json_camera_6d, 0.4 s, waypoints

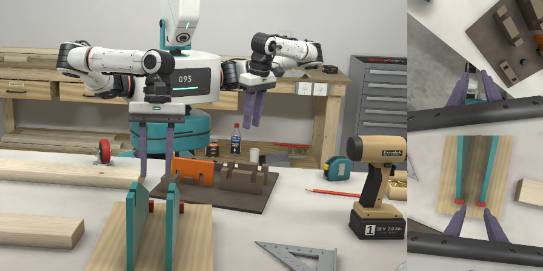R -113 88 1182, -3 100 2, -100 -3 0, 46. L 153 -38 1599, -11 92 37, -72 18 -67, 34. Base. Camera 553, 3 -96 -28
{"right": {"position": [-0.113, 0.088, 1.182], "rotation": [0.001, 0.024, -1.000, -1.000, -0.029, -0.001], "gripper": 0.046}, "left": {"position": [0.153, -0.038, 1.599], "rotation": [0.683, 0.339, -0.647, -0.722, 0.180, -0.668], "gripper": 0.034}, "base": [0.000, 0.000, 0.000]}

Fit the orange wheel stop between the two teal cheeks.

{"right": {"position": [-0.153, 0.070, 1.170], "rotation": [0.003, 0.019, -1.000, -0.999, -0.036, -0.003], "gripper": 0.046}, "left": {"position": [0.049, -0.004, 1.497], "rotation": [0.849, 0.411, -0.332, -0.448, 0.228, -0.864], "gripper": 0.034}, "base": [0.000, 0.000, 0.000]}
